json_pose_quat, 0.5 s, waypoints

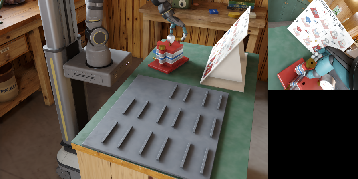R 435 173 128, -1 0 -100, 100 -4 -1, 44, tips 13 11 105, 18 67 105, 3 67 105. Base. Camera 728 -1112 657, -32 77 -55, 92 38 -1
{"arm": {"position": [0.435, 0.173, 0.128], "rotation": [0.004, -0.722, -0.692, 0.002], "gripper": 0.044, "thumb": [0.013, 0.011, 0.105], "index": [0.018, 0.067, 0.105], "middle": [0.003, 0.067, 0.105]}, "base": [0.000, 0.000, 0.000]}

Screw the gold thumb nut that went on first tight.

{"arm": {"position": [0.438, 0.173, 0.129], "rotation": [0.001, -0.940, -0.341, -0.001], "index": [0.018, 0.068, 0.105]}}
